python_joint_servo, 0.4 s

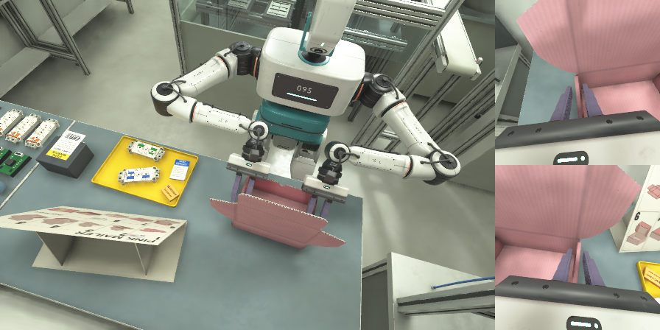R joints 89 35 -94 126 40 -90 94, 515 -106 928, 72 -2 -69, -2 -100 0, 27. L joints 83 42 -89 129 36 -87 86, 520 135 927, 74 -1 -68, -2 -100 -1, 27. Torso joints 308. Base. Camera 837 -46 1701, -53 -8 -84, -27 96 8
right.servo_j([1.545, 0.606, -1.636, 2.199, 0.699, -1.571, 1.641])
right.gripper.move(0.027)
left.servo_j([1.443, 0.742, -1.548, 2.248, 0.632, -1.516, 1.498])
left.gripper.move(0.027)
torso.move(0.308)
base.move(0.000, 0.000, 0.000)

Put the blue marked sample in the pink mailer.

right.servo_j([1.682, 0.793, -1.422, 2.098, 1.276, -1.541, 1.059])
right.gripper.move(0.045)
left.servo_j([1.605, 0.784, -1.361, 2.113, 1.184, -1.543, 1.100])
left.gripper.move(0.052)
